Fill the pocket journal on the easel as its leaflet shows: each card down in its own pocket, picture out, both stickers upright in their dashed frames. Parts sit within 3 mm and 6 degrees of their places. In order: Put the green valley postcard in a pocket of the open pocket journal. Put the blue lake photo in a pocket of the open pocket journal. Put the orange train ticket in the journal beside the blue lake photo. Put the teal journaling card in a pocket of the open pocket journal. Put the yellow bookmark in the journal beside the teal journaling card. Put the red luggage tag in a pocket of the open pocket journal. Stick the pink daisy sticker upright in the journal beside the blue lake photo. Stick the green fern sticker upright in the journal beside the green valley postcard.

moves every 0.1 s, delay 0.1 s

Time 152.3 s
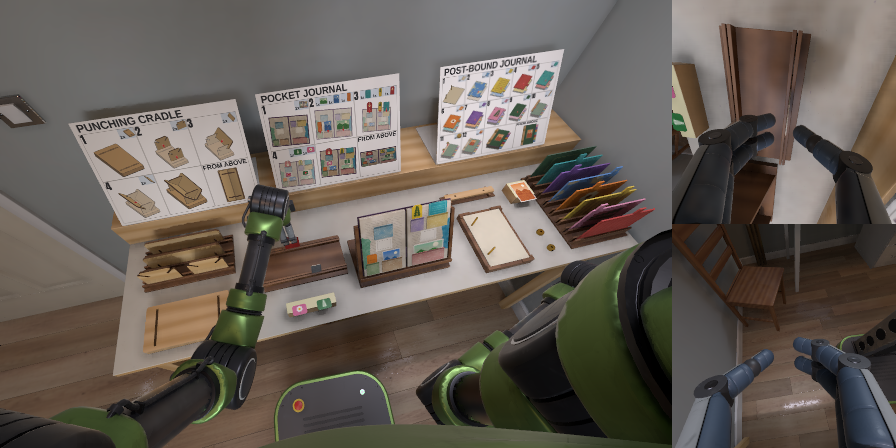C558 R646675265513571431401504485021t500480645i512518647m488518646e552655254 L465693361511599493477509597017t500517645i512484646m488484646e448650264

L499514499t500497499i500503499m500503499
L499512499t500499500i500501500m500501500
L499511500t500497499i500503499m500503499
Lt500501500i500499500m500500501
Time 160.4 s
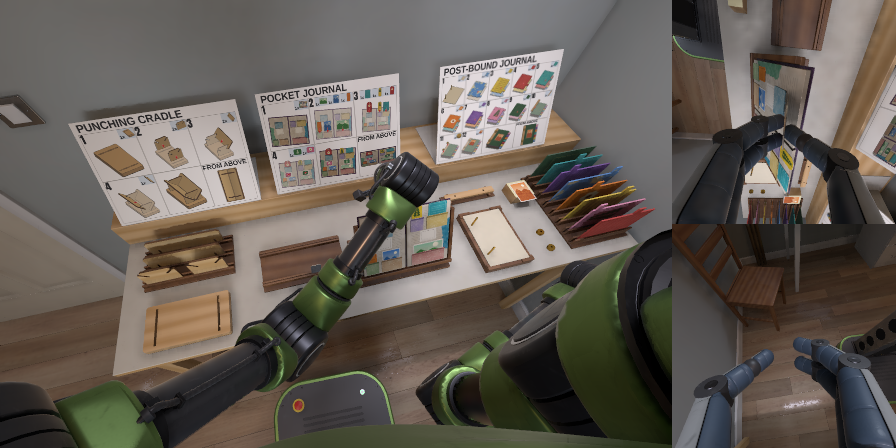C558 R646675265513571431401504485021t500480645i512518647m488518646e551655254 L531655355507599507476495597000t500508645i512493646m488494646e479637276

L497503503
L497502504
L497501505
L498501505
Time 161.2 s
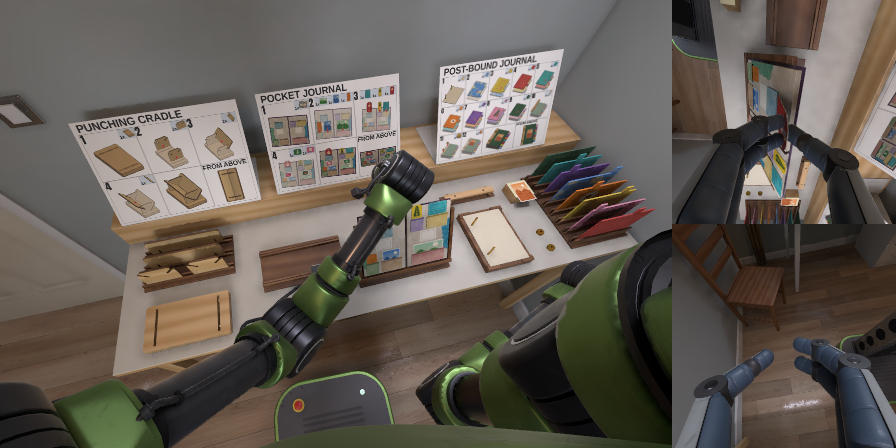C558 R646675265513571431401504485021t500480645i512518647m488518646e551655254 L530657359507600507476495597000t500508645i512493646m488494646e479636277

hold
hold
L499500500
hold
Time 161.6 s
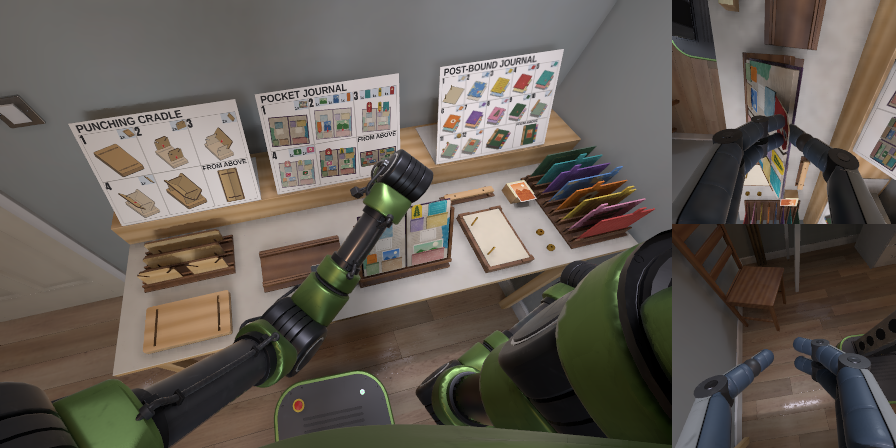C558 R646675265513571431401504485021t500480645i512518647m488518646e551655254 L530657359507599507476495597000t500508645i512493646m488494646e479636277

L499500501
L499500501t500496499i500503499m500504499
Lt500499500i500501500m500501500
Lt500501500i500499500m500499500
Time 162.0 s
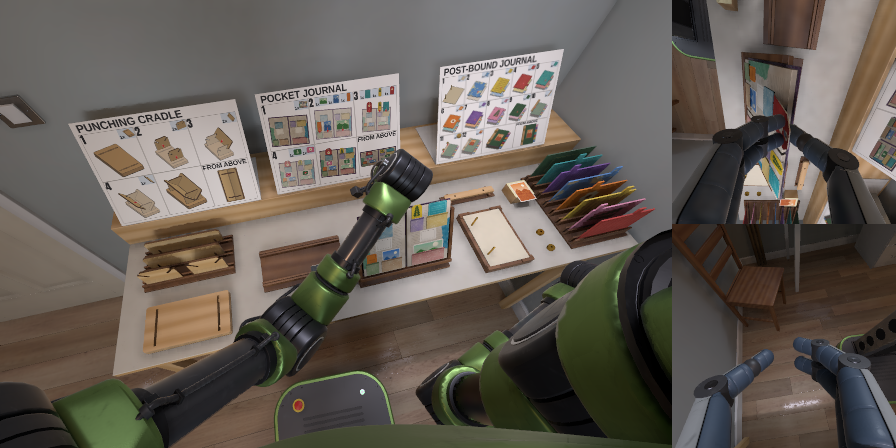C558 R646675265513571431401504485021t500480645i512518647m488518646e551655254 L530657360507599507476495597000t500509646i512493647m488494647e479636278

Lt500502500i500498500m500498500
Lt500502499i500497500m500497500
hold
Lm500498500
Li500499500
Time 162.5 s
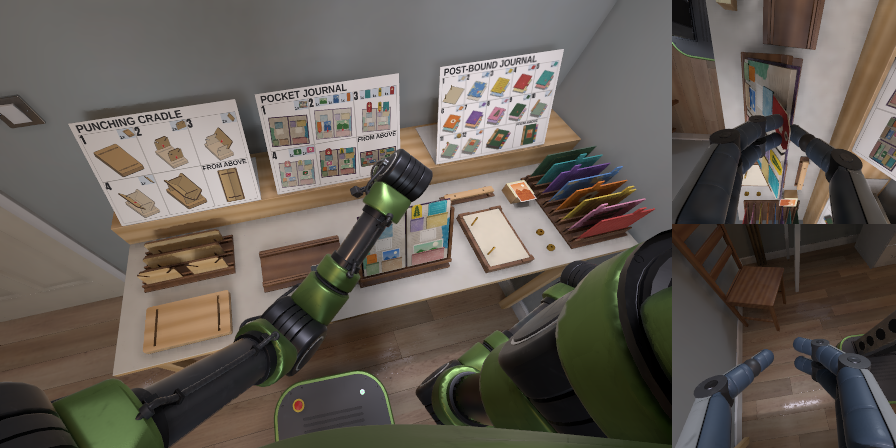C558 R646675265513571431401504485021t500480645i512518647m488518646e551655254 L530657360507599507476495597005t500512645i512490647m488490647e479636278

Lm500499500
Lm500499500
L499499499
L498497500
L498495501
L498492502
L498490502t500501500i500499500m500499500
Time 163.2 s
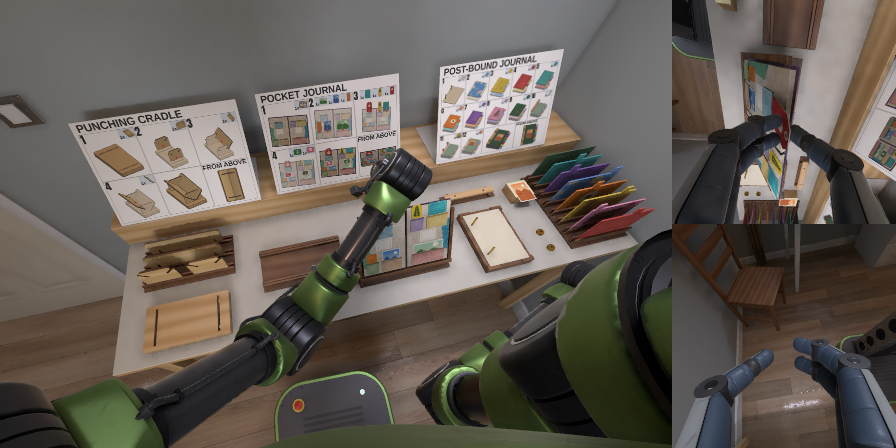C558 R646675265513571431401504485021t500480645i512518647m488518646e551655254 L529656361507599507476495597005t500512645i512489647m488489647e479636278

L498489501
L499489500t500502500i500498500m500498500
L500489497m500499500
L500490495t500502500i500498500m500498500
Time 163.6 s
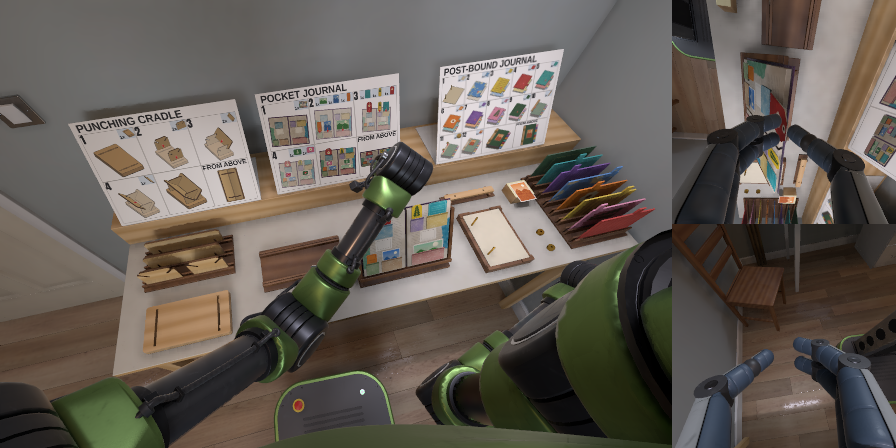C558 R646675265513571431401504485021t500480645i512518647m488518646e551655254 L529653361507599507476495597008t500513645i512488647m488488647e479635279

L501490493
L501491492
L501492492t500501500i500499500
L500493493
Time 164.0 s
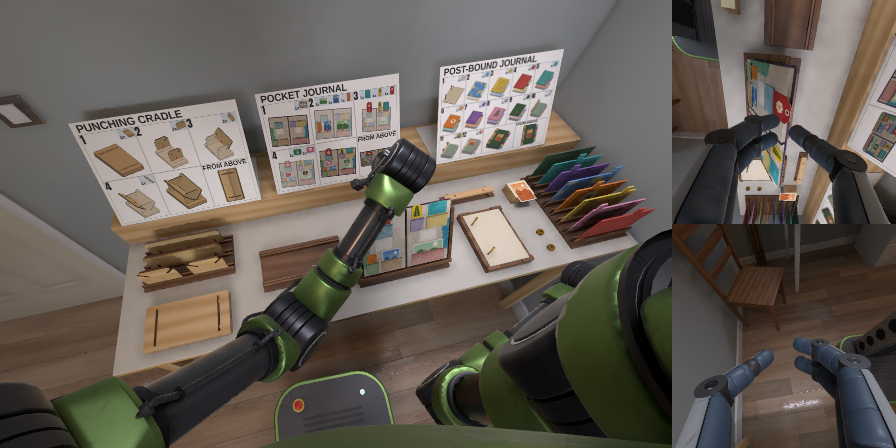C558 R646675265513571431401504485021t500480645i512518647m488518646e551655254 L530650359507599507476495597011t500515645i512487647m488487647e480635279

hold
L499497497
hold
hold
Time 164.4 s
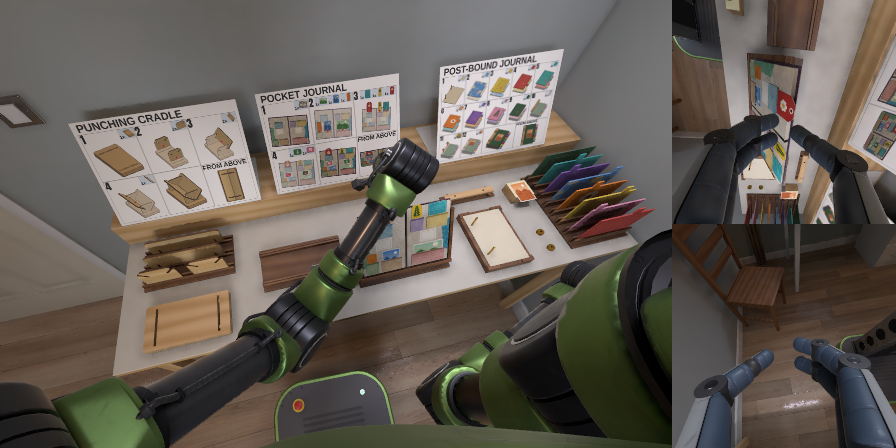C558 R646675265513571431401504485021t500480645i512518647m488518646e551655254 L530649358507599507476495597012t500515645i512486647m488486647e480635279

hold
Lm500499500
Lt500508503i500491502m500491502
Lt500527506i500472505m500472505
Lt500543503i500458503m500458503
Lt500549497i500451497m500451497
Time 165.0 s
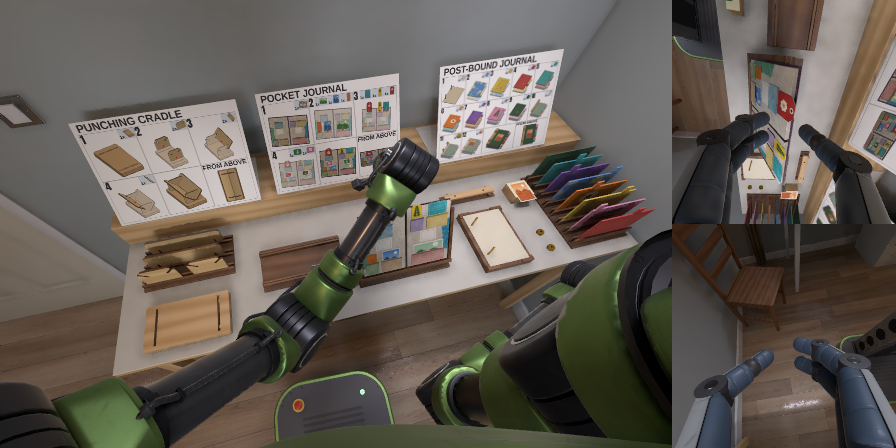C558 R646675265513571431401504485021t500480645i512518647m488518646e551655254 L530649358507599507476495597062t500540651i512461652m488461652e480635279

Li500465495m500465495
Lt500518495
hold
hold
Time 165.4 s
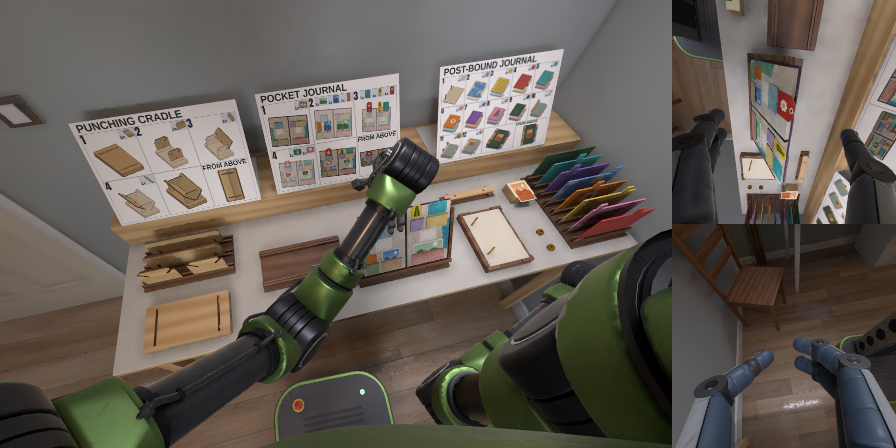C558 R646675265513571431401504485021t500480645i512518647m488518646e551655254 L530649358507599507476495597126t500574645i512427647m488427647e480635279

L496500495t500499500
L492500492t500495502i500503501m500503501
L488500487t500496500i500503500m500503500
L485499484499500501500t500498500i500501500m500501500
L482499479t500496501i500503501m500503501
